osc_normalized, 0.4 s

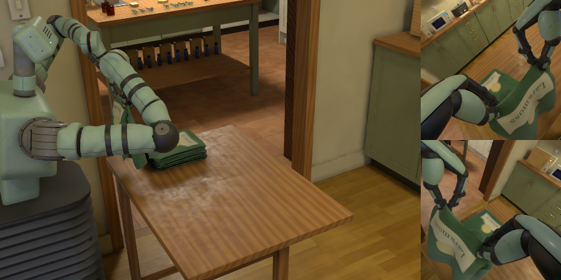R 377 -28 273, -23 27 -94, 95 25 -16, 0, tips 18 29 105, 18 42 105, 6 39 103. L 375 85 272, -22 -23 -95, -96 20 18, 0, tips 10 -34 104, 18 -44 106, 8 -48 106. Base. Camera -25 -1516 903, 38 81 -45, 90 -44 -5

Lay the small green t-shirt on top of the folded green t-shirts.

[0.173, 0.027, -0.081, 0.008, 0.115, -0.028, 1.00, 0.000, 0.000, 0.000, 0.000, 0.000, 0.000, 0.000, 0.000, 0.000, 0.180, 0.031, -0.081, -0.003, 0.107, -0.018, 1.00, 0.000, 0.000, 0.000, 0.000, 0.000, 0.000, 0.000, 0.000, 0.000, 0.000, 0.000, 0.000]
